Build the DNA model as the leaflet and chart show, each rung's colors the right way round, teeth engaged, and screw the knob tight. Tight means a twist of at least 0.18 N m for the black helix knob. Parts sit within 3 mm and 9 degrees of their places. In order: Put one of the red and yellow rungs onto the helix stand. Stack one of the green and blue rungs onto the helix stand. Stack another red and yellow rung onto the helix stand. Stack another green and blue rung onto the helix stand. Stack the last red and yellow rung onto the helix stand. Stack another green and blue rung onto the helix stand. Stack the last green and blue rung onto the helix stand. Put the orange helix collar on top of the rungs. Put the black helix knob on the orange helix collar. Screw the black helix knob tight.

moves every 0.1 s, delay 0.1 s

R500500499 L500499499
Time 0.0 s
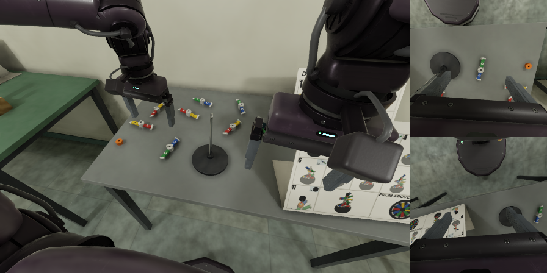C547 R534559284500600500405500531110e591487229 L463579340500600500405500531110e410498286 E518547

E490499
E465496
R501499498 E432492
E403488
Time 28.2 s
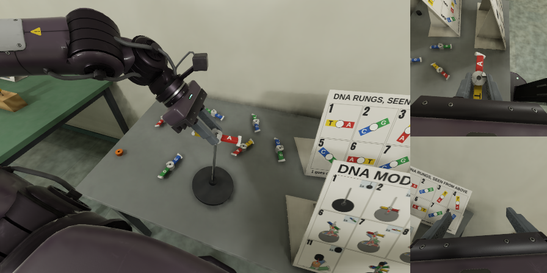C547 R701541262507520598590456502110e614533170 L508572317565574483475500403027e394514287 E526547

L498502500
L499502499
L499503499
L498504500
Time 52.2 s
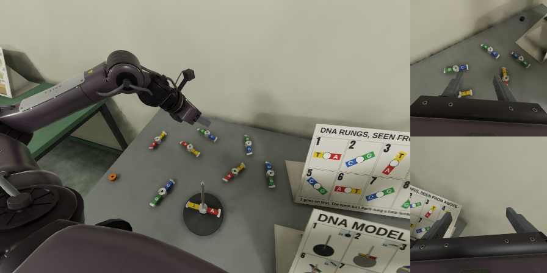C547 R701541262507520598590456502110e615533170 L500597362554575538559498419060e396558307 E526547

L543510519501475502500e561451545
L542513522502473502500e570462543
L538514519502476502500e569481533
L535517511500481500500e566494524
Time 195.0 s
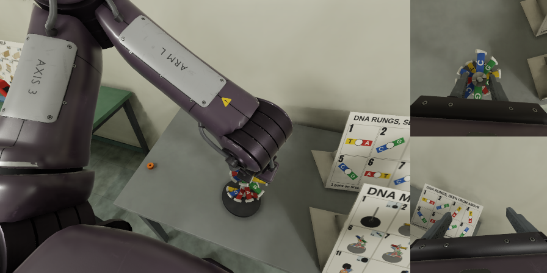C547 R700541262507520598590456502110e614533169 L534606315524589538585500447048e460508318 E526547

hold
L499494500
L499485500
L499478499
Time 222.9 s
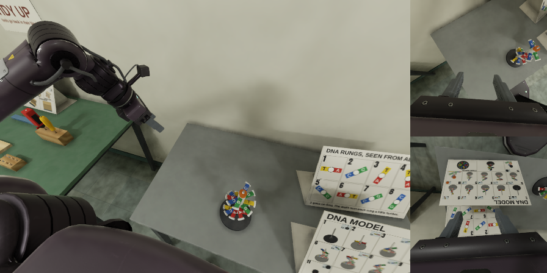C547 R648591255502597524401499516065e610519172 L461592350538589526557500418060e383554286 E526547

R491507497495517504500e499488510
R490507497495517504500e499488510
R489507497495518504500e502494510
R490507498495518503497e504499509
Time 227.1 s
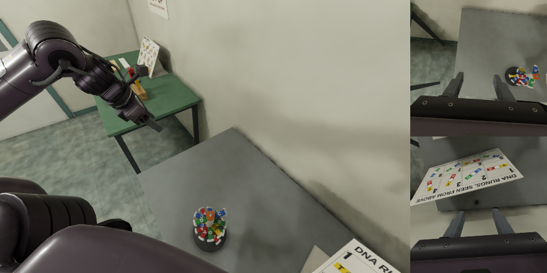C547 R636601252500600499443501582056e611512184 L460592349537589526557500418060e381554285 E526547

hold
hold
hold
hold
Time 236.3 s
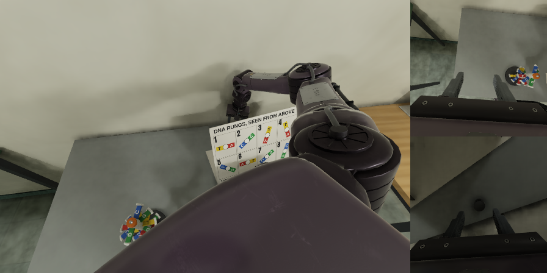C556 R542683392501600501401501515056e569570337 L375589248493589545599500515060e398550149 E462556

R499506500
R501504498
hold
hold
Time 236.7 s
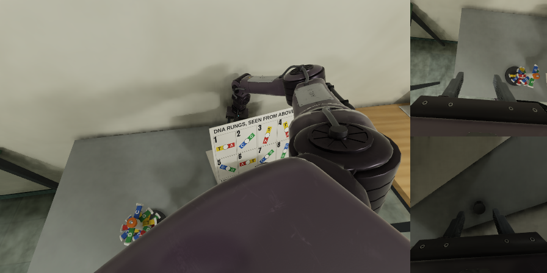C556 R542686392501600501401501515056e567571337 L375589248493589545599500515060e399550149 E462556

hold
hold
hold
R500498500
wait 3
R500502499
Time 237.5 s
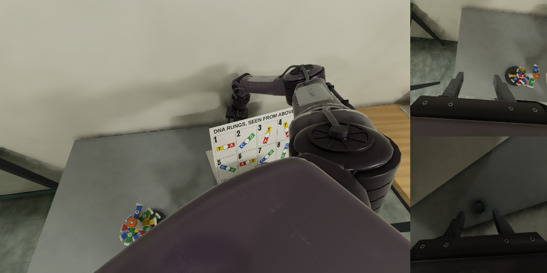C556 R542685392501600501401501515056e567571337 L375589248493589545599500516060e399550149 E462556

R500506499499500500500
R500509499
R500512499
R500513498
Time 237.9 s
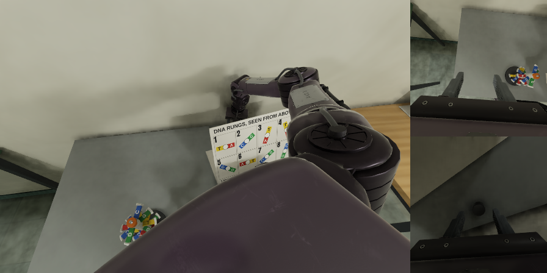C556 R542689393501600500401501515056e564573337 L375589248493589545599500515060e399550149 E462556

R501512499500499500500
R500510500
R500509500
R501506500
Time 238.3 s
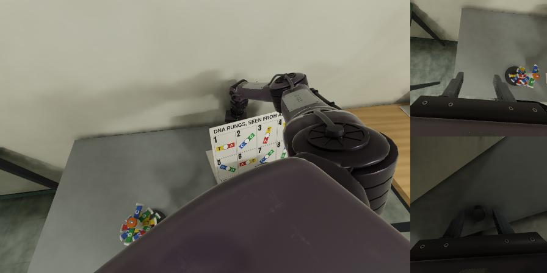C556 R541694393501600500401501514056e560577337 L375589248493589545599500515060e399550149 E462556

R501504499
hold
hold
R500499499500500500460
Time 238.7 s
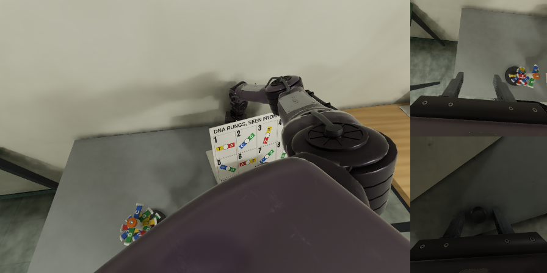C556 R542696393501600500401501514056e558579337 L375589248493589545599500515060e399550149 E462556

R500499499500500500460
R500499498500500500460
hold
hold
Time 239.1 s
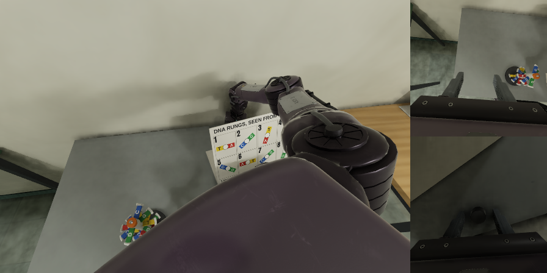C556 R542696393501600500401501514054e557579337 L375589248493589545599500516060e399550149 E462556

R500499499500500500460
R500499499500500500468
hold
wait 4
R501492498
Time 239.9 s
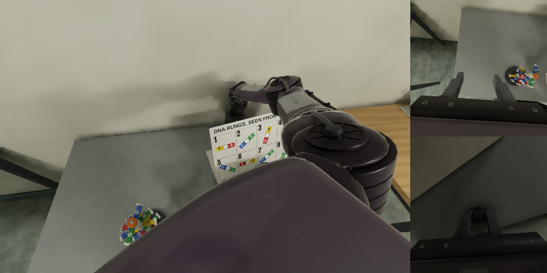C556 R541696393501600500401501514028e557579337 L375589248493589545599500515060e399550149 E462556

R501484498
R502474499501500500500
R502467498
R502464498
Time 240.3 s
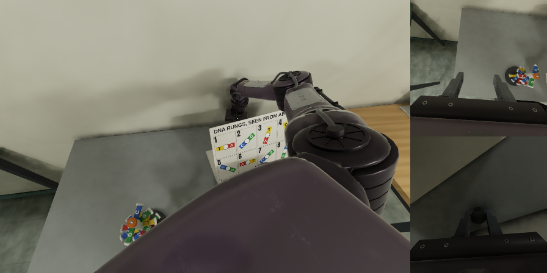C556 R542690393501600500401501514028e563574337 L375589248493589545599500515060e399550149 E462556

R500465498500500500500
R500465498501500500500
R500466497e515481497
R500467497
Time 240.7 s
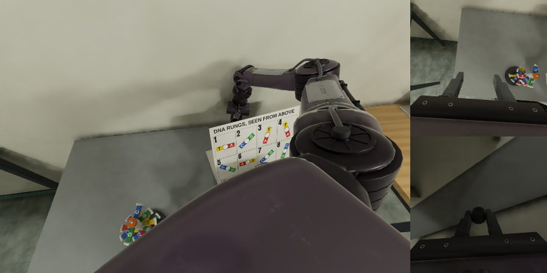C556 R542674392501600502401501514028e573566336 L375589248493589545599500515060e398550149 E462556

R500466498500499500500
R500466498501498500500
R499466497501498500500
R495467496501497500500
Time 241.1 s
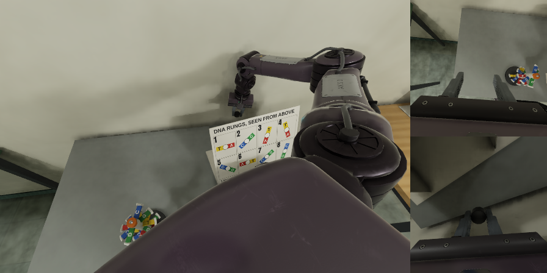C556 R542660392501600503401501512028e579559334 L375589248493589545599500515060e398550149 E462556

R491469494501495500500
R484474492501493500500
R479478490501491500500
R473482488500490500500
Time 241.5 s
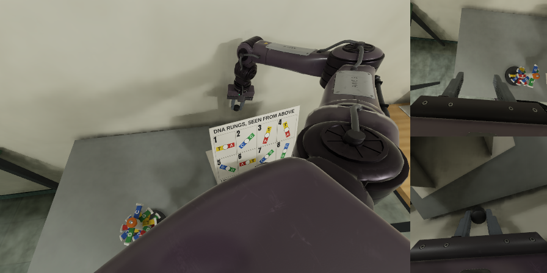C556 R538647389501600505400500505028e583555333 L375589248493589545599500516060e398550150 E462556

R471487487500489500500
R470491487500487500500
R470493487500486500500e485498509
R469495487500485500500
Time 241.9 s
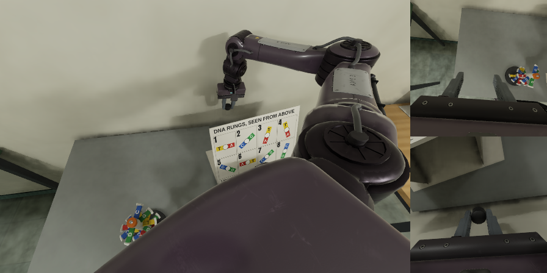C556 R525641385500600505401501488028e580555335 L375589248493589545599500516060e398550150 E462556

R469496488500485500500
R469497488499484500500
R468497488499484500500e479494509
R469497487500483500500e476488511
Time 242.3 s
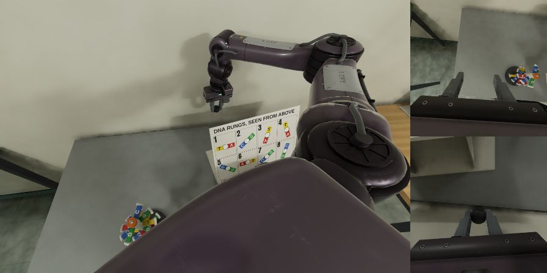C556 R511639379499600505406501465028e573554338 L375589248493589545599500516060e399550150 E462556

R470497487500482500500e478489508
R472497486499482500500e477490508
R473497486499482500500e477486507
R477497486500482500500e479487505
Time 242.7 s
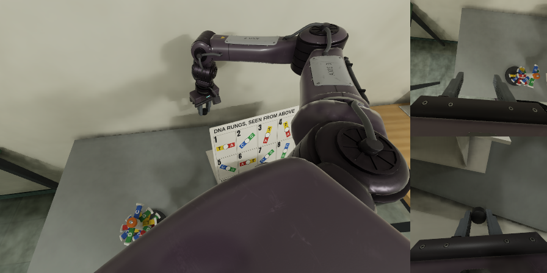C556 R498638374498600503419500441028e564549342 L375589248493589545599500516060e399550150 E462556

R481497486500481500500e484491504
R484497486500481500500e483490502
R485497486500482500500e483490502 Le498500502
R486496487500482499500
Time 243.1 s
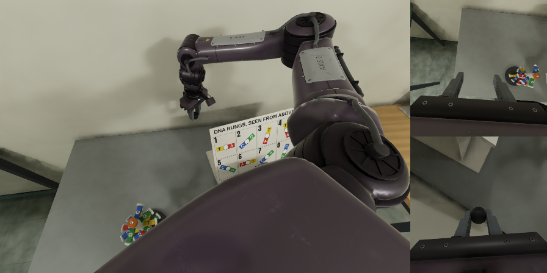C556 R488637368498600503439501421028e556544343 L375589248493589545599500515060e399550149 E462556

R486496487499481500500
R487499487499481500500
R487498487500481500500
R488498487500481500500
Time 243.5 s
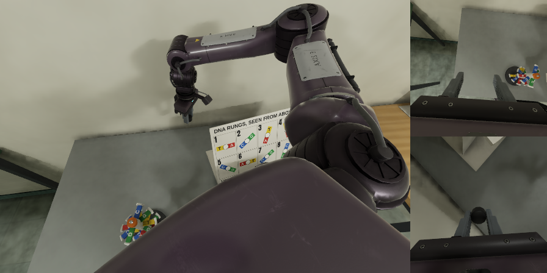C556 R482636362498600501464500407028e551542344 L375589248493589545599500515060e399550149 E462556

R489498487500482500500
R490498487500482499500
R490498487500481499500e485494500
R491498488500481500500e486493499
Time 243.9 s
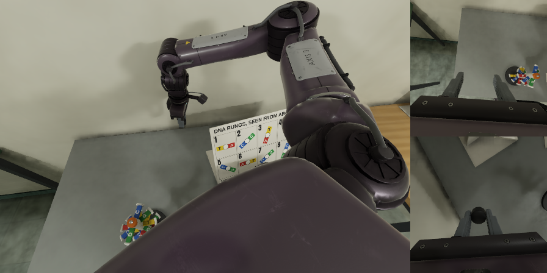C556 R477635357499600501492501400028e546541344 L375589248493589545599500516060e399550149 E462556

R491498488500481500500
R492498488500482500500
R492497488500482500500
R493498488500482500500
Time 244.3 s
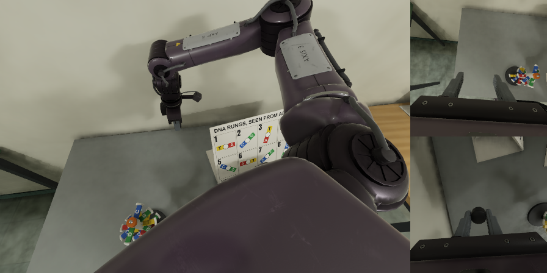C556 R472634352499600500521501402028e542538344 L375588248493589545599500516060e399550150 E462556

R494499488500481500500
R494499488500481500500
R494498488500481500500
R494498488500482500500
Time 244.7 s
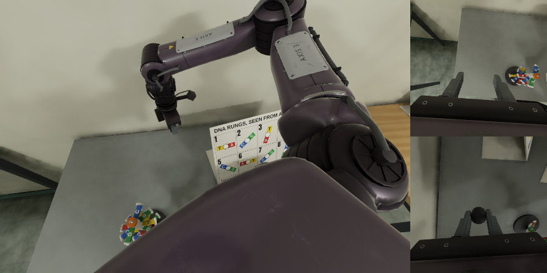C556 R469634347499600500548500412028e538537344 L375588248493589545599500516060e399550150 E462556

R494498488500482500500
R495498488501481500500e488494498
R495498489501481500500e489493498
R495498489500482500500
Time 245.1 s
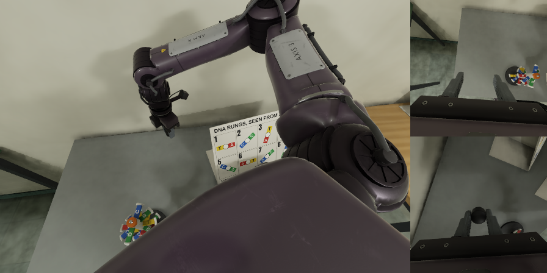C556 R465633341500600501571501429028e534535343 L375589248493589545599500516060e399550150 E462556

R496499488499482500500
R496498489500481500500
R496498489500481500500
R497498489500482500500
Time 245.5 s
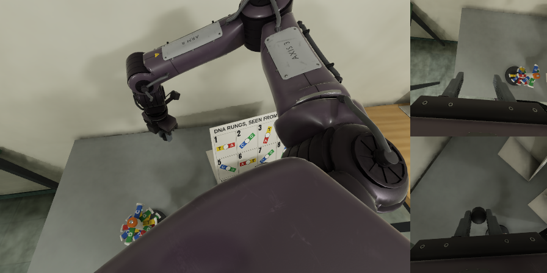C556 R463633337500600500588500452028e531534342 L375589248493589545599500516060e399550150 E462556

R497498489500483501500
R499498493500489501500
R501499498
hold
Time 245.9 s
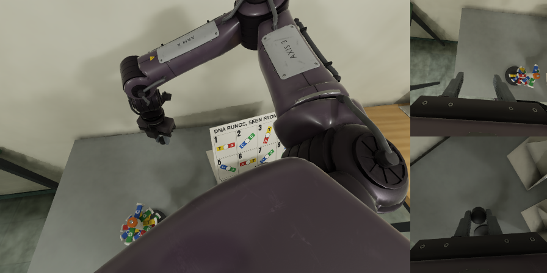C556 R461633333499600500597501474028e529533342 L375589248493589545599500516060e399550150 E462556

hold
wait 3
R502500500
hold
hold
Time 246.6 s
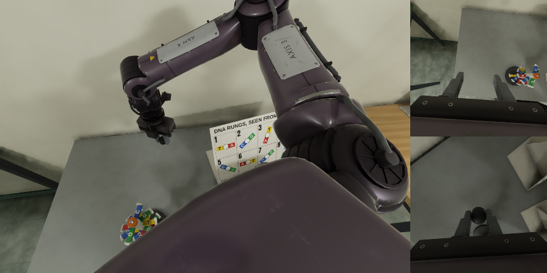C556 R461633333499600500597501474028e529533342 L375589248493589545599500515060e399550150 E462556

R502499500
hold
R501499498500498500500
R500499496500494500500
R499498494500489500500e493494497
R498497491500484500500
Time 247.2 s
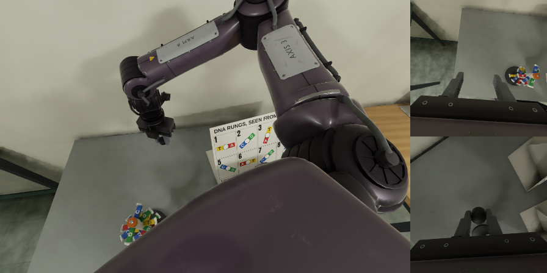C556 R461633332499600500598501478028e528533341 L375589248493589545599500515060e399550150 E462556

R496496489500481500500
R496497489500481500500
R497497489500481500500
R498498489500481500500
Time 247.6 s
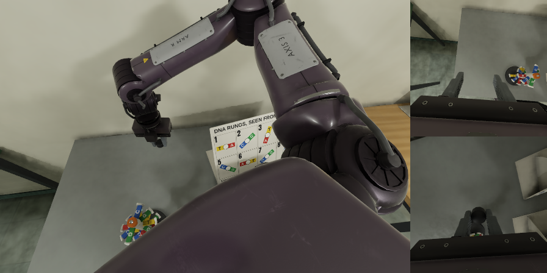C556 R459632328500600500600500504028e525530340 L375589248493589545599500516060e399550150 E462556

R497498489500481500500
R497497489500481501500
R497497489500481501500
R497497490500481500500
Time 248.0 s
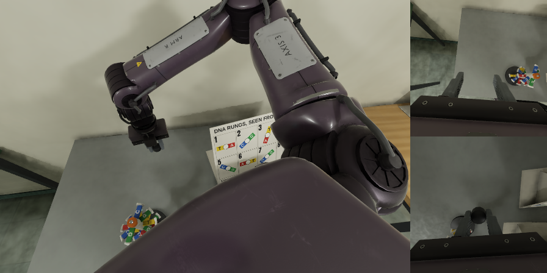C556 R457631323499600500594500533028e522528339 L375589248493589545599500516060e399550150 E462556

R497498490500481500500e489493494
R497498489500481500500
R498497488499481500500
R498497489499482500500
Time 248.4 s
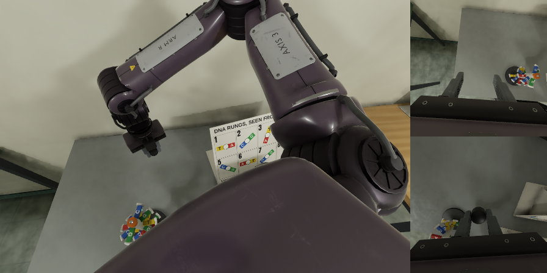C556 R455630319500600500581500559028e519525337 L375589248493589545599500515060e399550150 E462556

R498498489500481500500
R498498489500481500500
R498498489500481501500
R498498488500481501500
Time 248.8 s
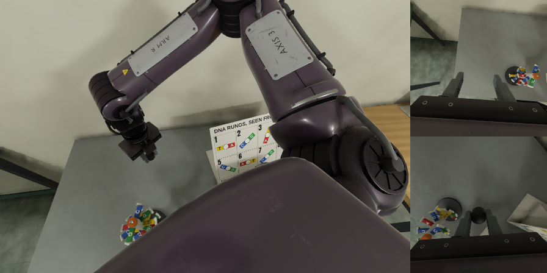C556 R453629314500600499560500580028e516523335 L375589248493589545599500516060e399550150 E462556

R498498489500481500500
R498498489500481500500
R498498489500481500500
R499498489500481500500e491493492
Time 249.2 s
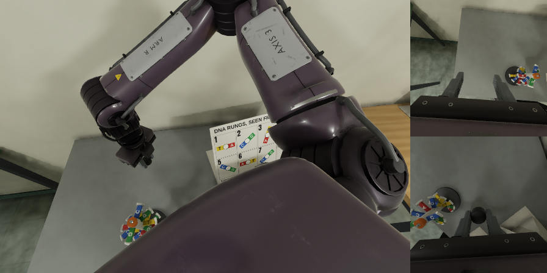C556 R452629309500600499534501594028e513522333 L375589248493589545599500516060e399550150 E462556

R499498488500481500500
R499498489500482500500
R498498488499481500500
R499498489499481501500
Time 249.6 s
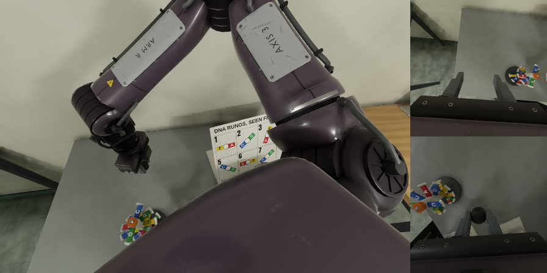C556 R451628304500600500506500600028e509519330 L376589248493589545599500516060e399550150 E462556

R499498489500481501500
R499498489500481500500
R499498488500481500500
R499499489500481500500
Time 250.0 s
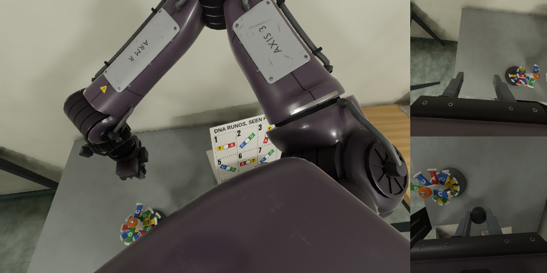C556 R449627299500600499477501597028e507517327 L376589248493589545599500516060e399550150 E462556

R500499489500481500500
R500498489500482500500e492493490
R500498488500482501500
R500499488500481500500
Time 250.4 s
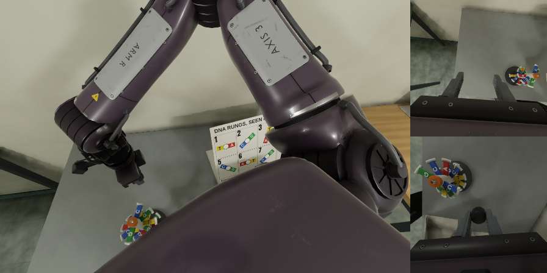C556 R449627294501600499450501587028e504514324 L376589248493589545599500516060e399550150 E462556

R500499489500481500500
R500498489500481500500
R500498489500481500500
R499499488500481500500
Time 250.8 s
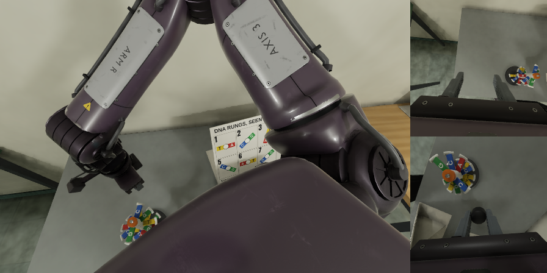C556 R448627289501600500427501568028e501512320 L376589248493589545599500515060e399550150 E462556

R499499488500481501500
R500499488500481501500
R500499488499481500500
R500499488499481500500
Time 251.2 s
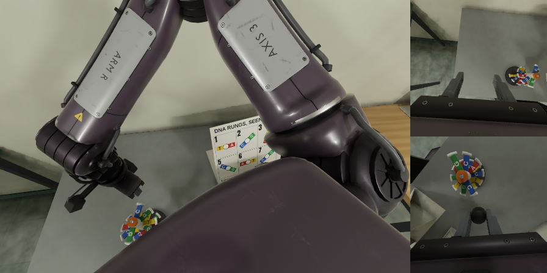C556 R447626284500600500410500544028e499510316 L376589248493589545599500516060e399550150 E462556

R500498489500481500500
R500498488500481500500
R500499487500481500500
R501499488500481500500
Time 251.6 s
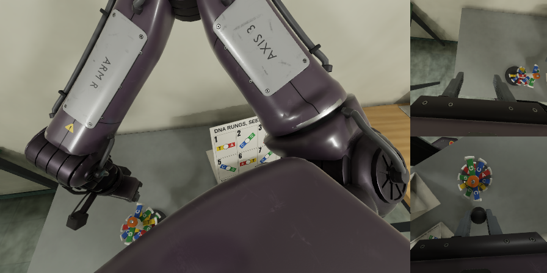C556 R446626279501600500401501516028e496509312 L376589248493589545599500515060e399550150 E462556

R501499489500481500500
R501499488500481500500e493494486
R501499488500482500500
R501499488500481500500
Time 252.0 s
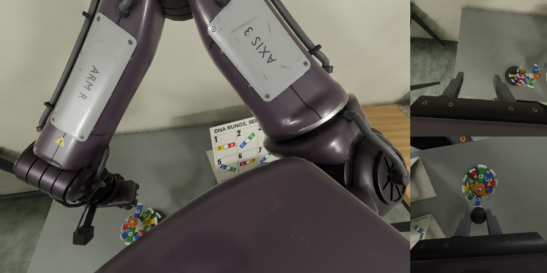C556 R446626274501600500401501487028e494507307 L376589248493589545599500515060e399550150 E462556

R501500488500481501500
R501500488500481501500
R501499489500483500500
R501499491500485500500
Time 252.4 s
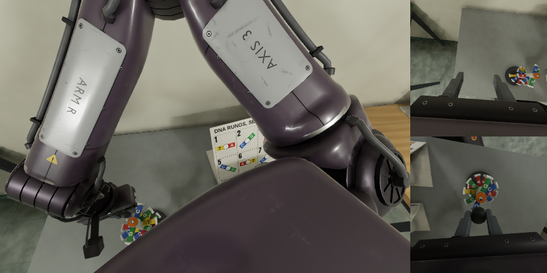C556 R446626269500600500409500459028e492505302 L376589248493589545599500515060e399550150 E462556

R501499493500488500500
R501499494500492500500e497502498
R501499496500495500500e498504501
hold
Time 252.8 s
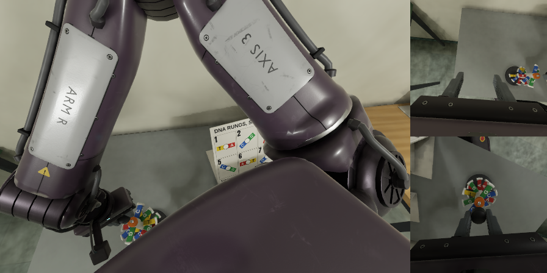C556 R446626266501600501418501443028e491504300 L376589248493589545599500515060e399550150 E462556

hold
hold
hold
R502501500
R502503501
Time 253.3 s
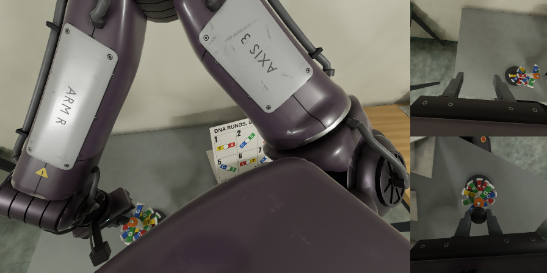C556 R446626265501600500419501441028e491505300 L376589248493589545599500515060e399550150 E462556

R502504501
R502505500
R502505500
R501505500
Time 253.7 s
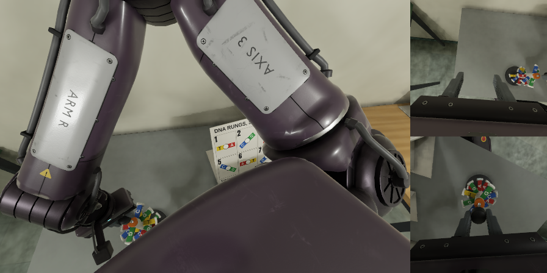C556 R446628265501600500419501441028e490506300 L376589248493589545599500516060e399550150 E462556

R501504500
R502504500
R502505500e496507503
R502505499e495509503
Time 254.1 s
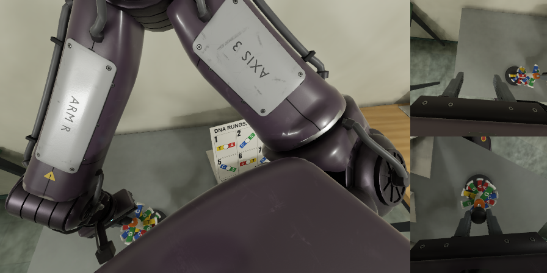C556 R446630266501600500419501441028e489507300 L376589248493589545599500515060e399550150 E462556

R501505500e496508503
R502505500e496507502
R502505500e497506502
R502505500e497506502
